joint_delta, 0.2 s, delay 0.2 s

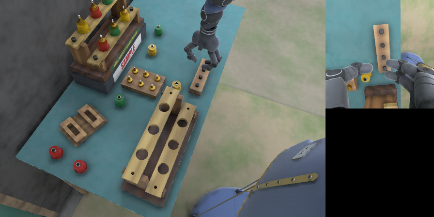R joints 123 47 -127 123 -68 12 -30, 637 -280 130, -1 1 -100, -98 -19 1, 29, tips 0 -28 159, 15 24 160, -15 23 160. Torso joints 630. Base. Camera 289 363 944, 33 -38 -86, -73 -68 2

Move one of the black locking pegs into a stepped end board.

R471571485452482465408496t500503499i500498499m500498499 B500500500
